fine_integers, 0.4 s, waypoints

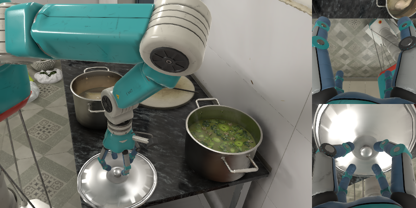R 161 -422 58, -2 2 -100, -82 56 2, 48, tips 0 -31 123, 30 0 123, 0 31 123, -31 0 123. L 452 -4 462, 0 0 -100, 0 -100 0, 126, tips 0 73 123, 73 0 123, 0 -73 123, -73 0 123. Camera -316 -740 673, 74 34 -58, 45 -89 5
16119,-42164,5799,14627,-27751,-386,4769,0,-3058,12349,3047,0,12339,0,3051,12332,-3087,0,12340,45239,-378,46242,-31414,-8,25,12610,0,7273,12311,7280,0,12308,0,-7278,12309,-7280,0,12308

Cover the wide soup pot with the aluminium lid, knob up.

15891,-42033,5214,14614,-27749,-364,4445,0,-2758,12348,2747,0,12339,0,2751,12332,-2787,0,12340,45241,-363,46262,-31413,-7,9,12610,0,7273,12311,7279,0,12308,0,-7278,12309,-7280,0,12308
